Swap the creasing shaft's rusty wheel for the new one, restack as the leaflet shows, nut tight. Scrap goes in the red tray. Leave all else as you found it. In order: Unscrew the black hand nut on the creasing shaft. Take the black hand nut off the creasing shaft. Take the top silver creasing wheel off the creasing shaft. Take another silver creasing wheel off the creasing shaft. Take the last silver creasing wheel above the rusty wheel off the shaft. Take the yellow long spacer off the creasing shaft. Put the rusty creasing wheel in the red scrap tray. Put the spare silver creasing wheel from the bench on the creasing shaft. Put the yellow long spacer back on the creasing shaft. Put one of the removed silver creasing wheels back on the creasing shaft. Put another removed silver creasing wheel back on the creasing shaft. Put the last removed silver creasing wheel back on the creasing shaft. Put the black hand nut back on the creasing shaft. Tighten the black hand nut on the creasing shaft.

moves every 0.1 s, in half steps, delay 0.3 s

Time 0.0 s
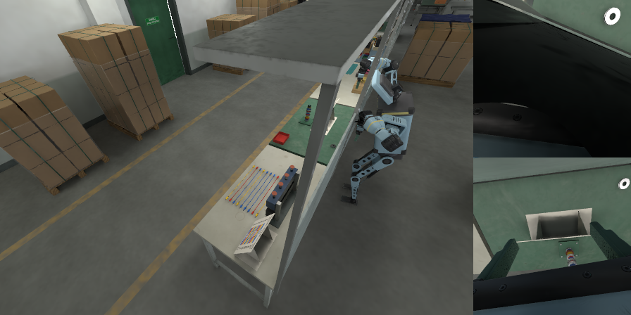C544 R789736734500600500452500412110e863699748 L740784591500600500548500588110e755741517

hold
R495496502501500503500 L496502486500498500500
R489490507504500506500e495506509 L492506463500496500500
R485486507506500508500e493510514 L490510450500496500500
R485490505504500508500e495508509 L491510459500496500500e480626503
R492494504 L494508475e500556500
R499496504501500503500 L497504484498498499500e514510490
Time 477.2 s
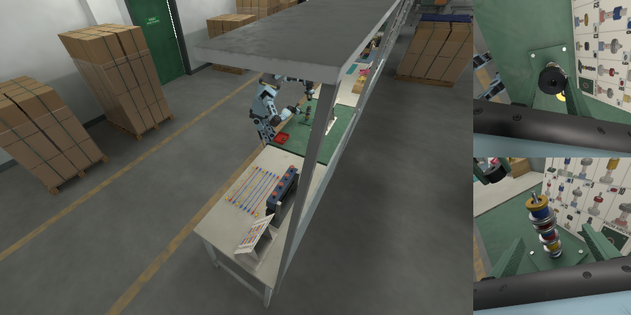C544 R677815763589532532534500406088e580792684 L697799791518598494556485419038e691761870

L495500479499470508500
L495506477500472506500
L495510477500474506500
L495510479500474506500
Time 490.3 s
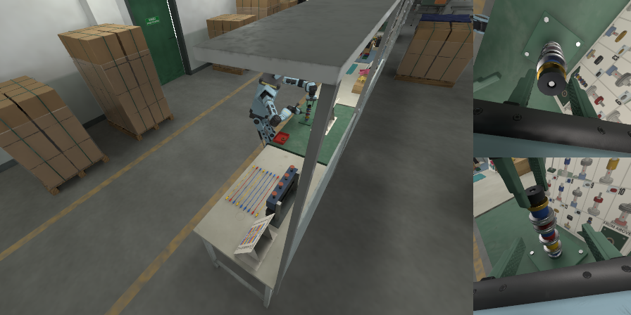C544 R676816763589532532534500406088e580792684 L695810775500600500597500475049e685771850

hold
L500500500500500500493
hold
L500500500500500500493
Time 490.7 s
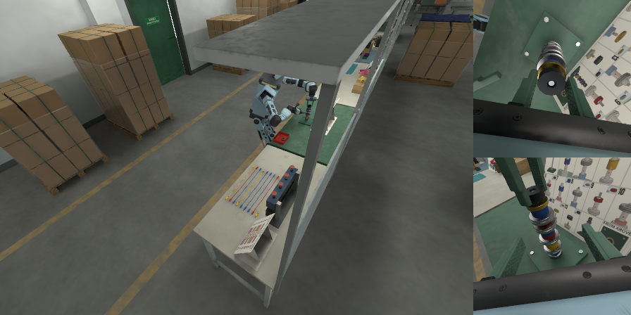C544 R676816763589532532534500406088e580792684 L695809775500600500597500475042e685771850

hold
hold
L500500500500500500504
hold
hold
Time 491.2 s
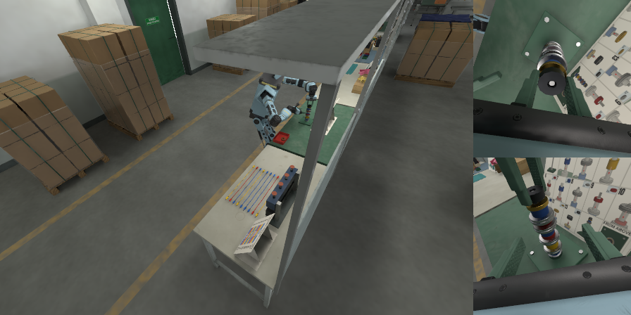C544 R676815763589532532534500406088e580792684 L695809775500600500597500475038e685771850

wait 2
L500500500500518500500
L500502500500550500500
L500502500500572500500
L500504500500580500500
L500504500500580500500
L500502500500580500500
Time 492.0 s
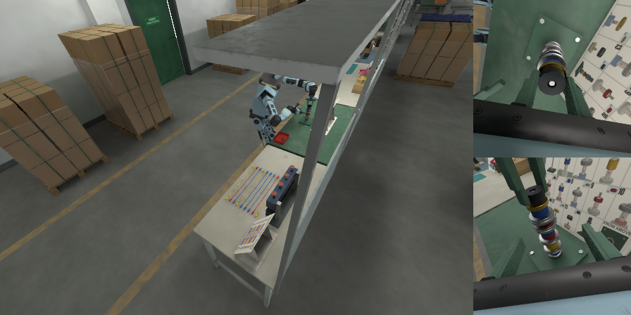C544 R676815763589532532534500406088e580792684 L695809775500600500585500447038e686771850

L500502500500580500500
L500502500500582500500
L500504500500582500500
L500502500500580500500
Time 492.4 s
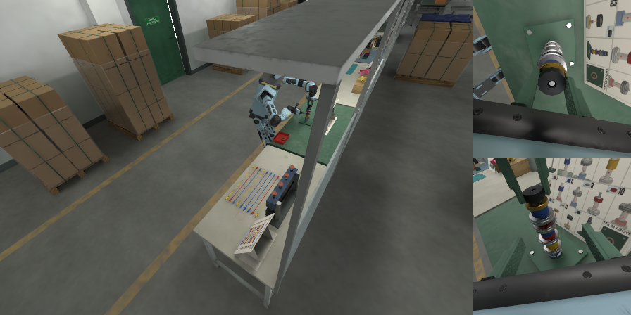C544 R676816763589532532534500406088e580792684 L695809775500600500540500408038e686770850

L500502500500580500500
L500502500498580499500
L500502500500580500500
L500502500500580500500
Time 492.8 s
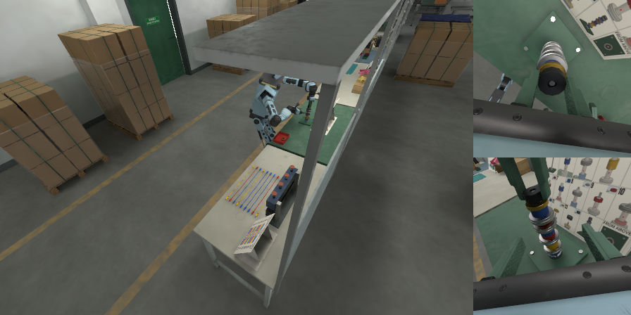C544 R676816763589532532534500406088e580792684 L695809775500600500481500402038e686770850

L500502500498580499500
L499502502500580500500
L499502502500582500500
L499502502500582500500
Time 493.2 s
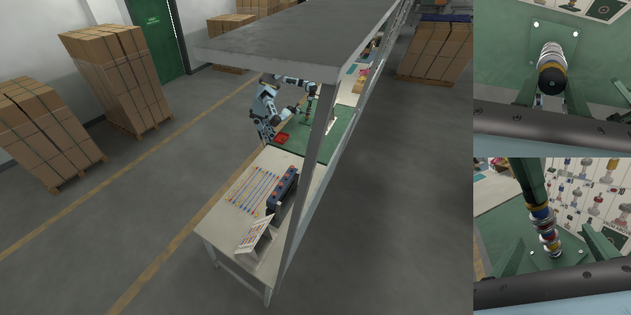C544 R676815763589532532534500406088e580792684 L695809775500600500429500429038e686769850

L499504502500580500500
L501502503500580500500
L501502503500580500500
L501502503500580500500
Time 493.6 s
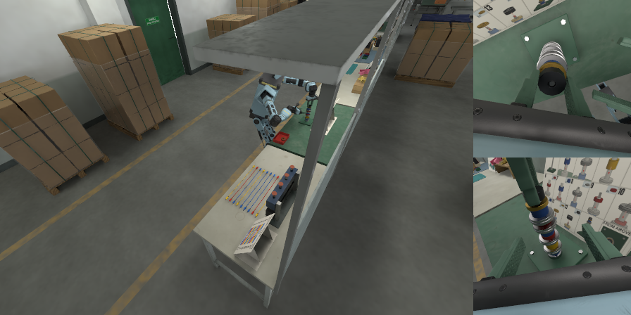C544 R676815763589532532534500406088e580792684 L695809775500600500402500482038e686769850

L501502503500580500500
L502502501500580500500
L502502501500580500500
L502502501500580500500
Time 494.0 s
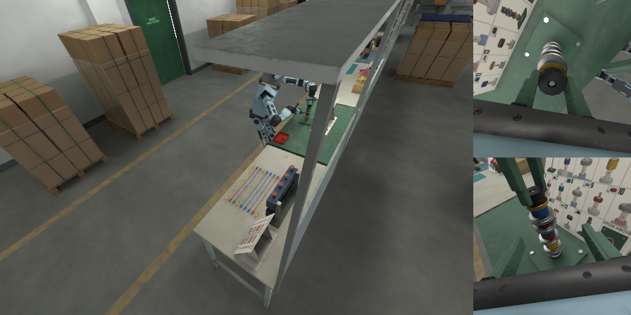C544 R676816763589532532534500406088e580792684 L695810775500600500409500540038e686769850

L502502501500580500500
L502502501500580500500
L502502501500580500500
L502502501500580500500
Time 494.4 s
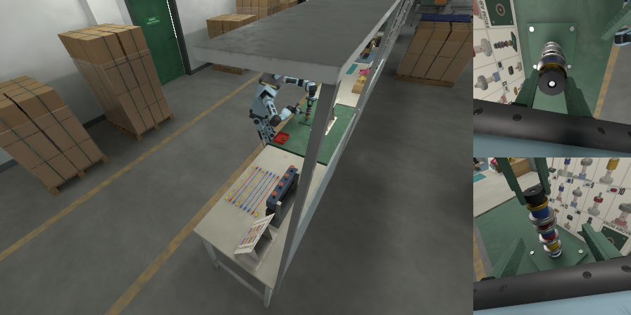C544 R676815763589532532534500406088e580792684 L695810775500600500447500585038e686768850

L502500501500580500500
L502502501498580499500
L502502501498582499500
L502502501500582500500
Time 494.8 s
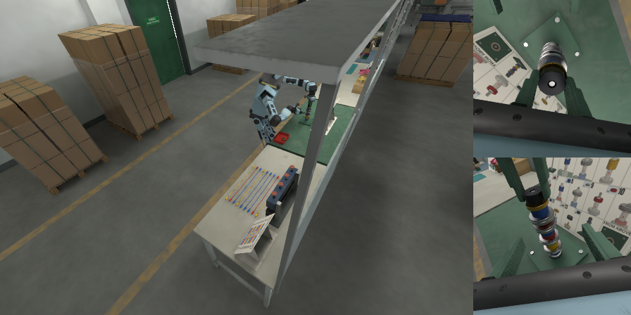C544 R676815763589532532534500406088e580792684 L695810775500600500504500600038e686768850

L502502501500580500500
L502502501498562499500
L502502501498530499500
hold
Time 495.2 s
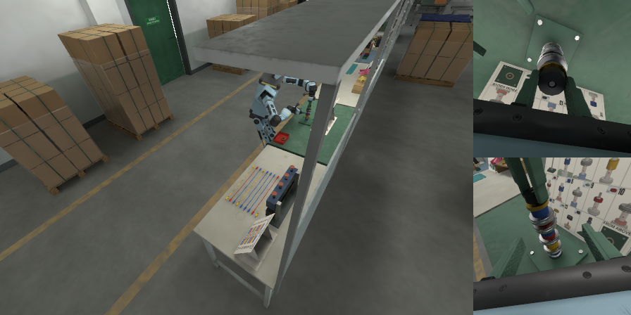C544 R676815763589532532534500406088e580792684 L695810775500600500560500580038e686768851

hold
L503502499500500500514
L503502499500500500511
hold
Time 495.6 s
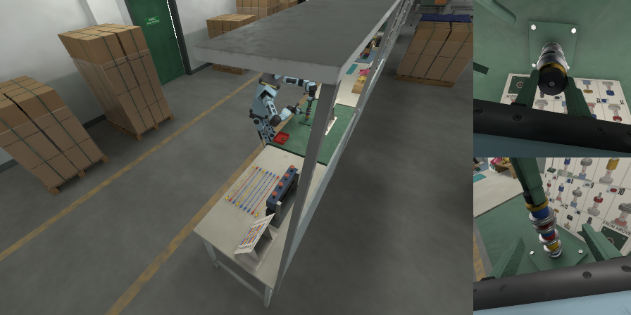C544 R676815763589532532534500406088e580792684 L695810775500600500570500571038e686768851

hold
L498498499498492499500
L498498499498454499500
L500500500500414500500
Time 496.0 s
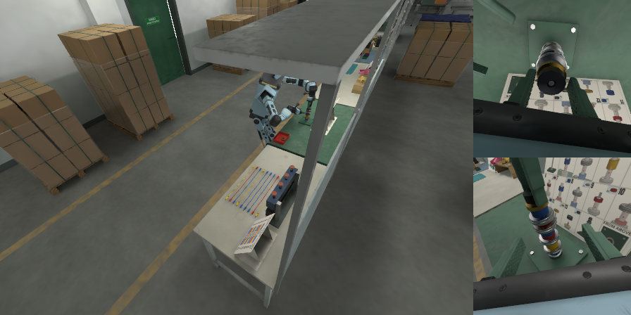C544 R676815763589532532534500406088e580792684 L695810775500600500570500571049e686768851

L500502500502396501500e501502498
L500500500500392500500
L500498500500392500500
L500498500500392500500
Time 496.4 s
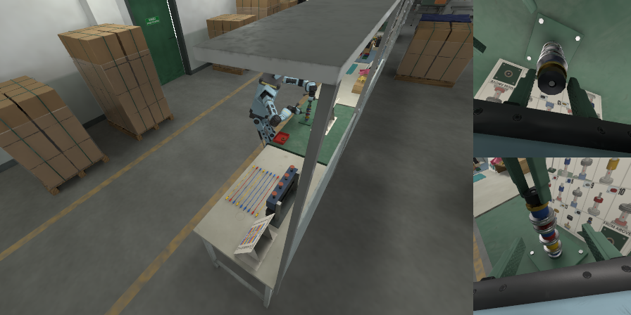C544 R676816763589532532534500406088e580792684 L695810775500600500525500597049e686768851

L500502500500392500500
L500502500500392500500e498504499
L500500500499392502500e498502499
L500500500499390502500
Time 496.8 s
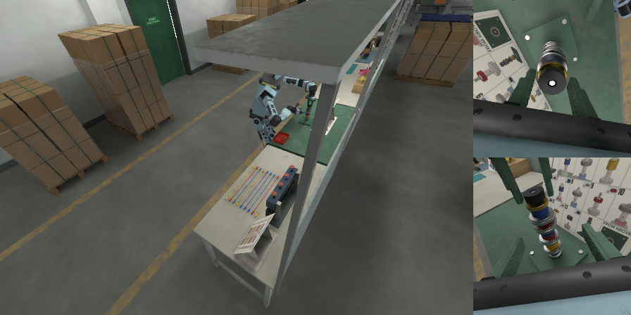C544 R676815763589532532534500406088e580792684 L695810775500600500448500585049e686770850

L500502500500390500500e501490503
L500502500500392500500e503484503
L500498500500392500500e501494503
L497502501499392502500e500508500
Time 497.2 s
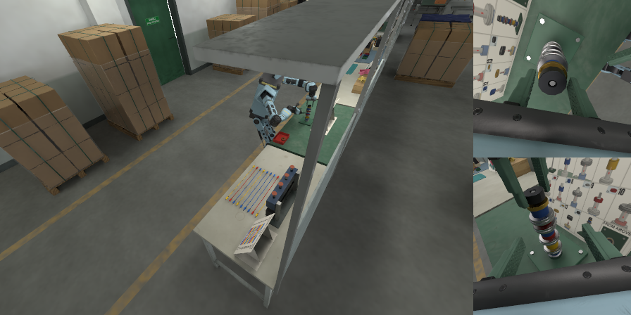C544 R676816763589532532534500406088e580792684 L695810775500600500402500521049e686770850

L500500500500392500500e499508497
L502500501500392500500e499508497
L500500500500392500500e499502497
L498500499499392502500e501488503
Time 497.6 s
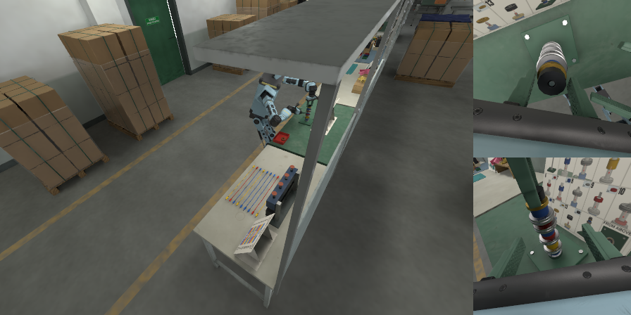C544 R676815763589532532534500406088e580792684 L695810775500600500417500444049e686770850

L500500500499392502500e501488503
L502500501500390500500e502500501
L500500500500390500500e501506498
L500500500500392500500e499508497
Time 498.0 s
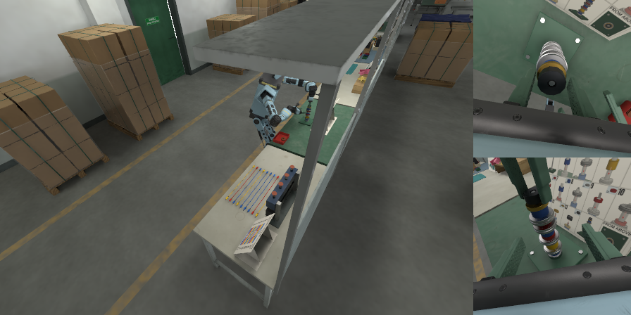C544 R676815763589532532534500406088e580792684 L695810775500600500482500402049e686769851

L500498500500392500500e498506499
L500502500500392500500e498510499
L500502500500392500500e498510499
L498500499500400500500e498508499
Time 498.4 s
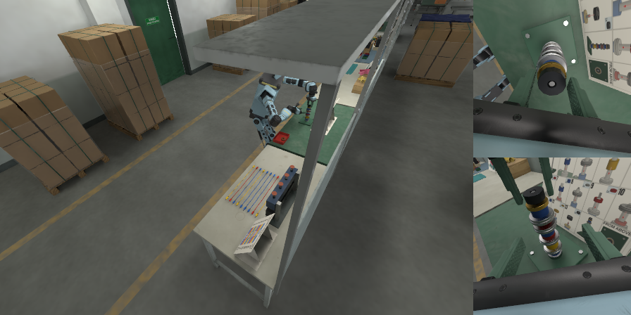C544 R676815763589532532534500406088e580792684 L695810775500600500559500419049e686770850

L498500499500436500500
L500500500500476500500
hold
L500500500
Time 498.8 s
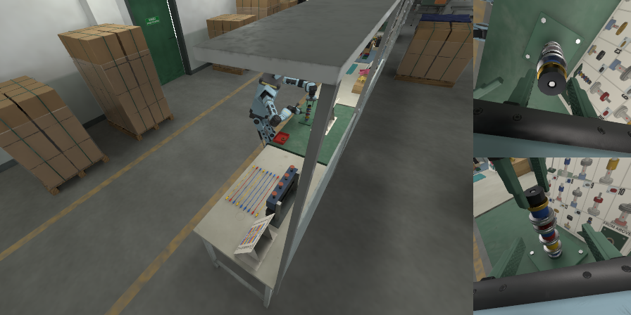C544 R676816763589532532534500406088e580792684 L694810775500600500596500474049e685772850

hold
L500498500
L500498500500500500493
hold
L500500500500500500493
hold
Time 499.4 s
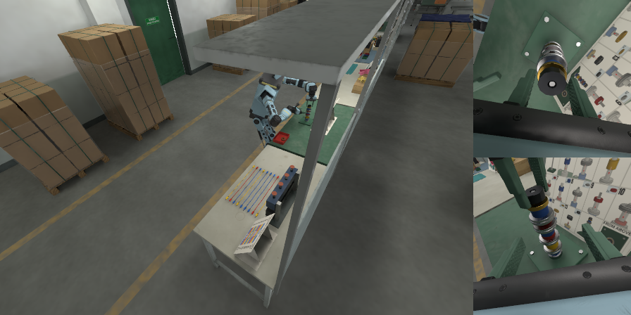C544 R676815763589532532534500406088e580792684 L695810775500600500597500475048e685772850

L501500498500500500493
hold
hold
hold
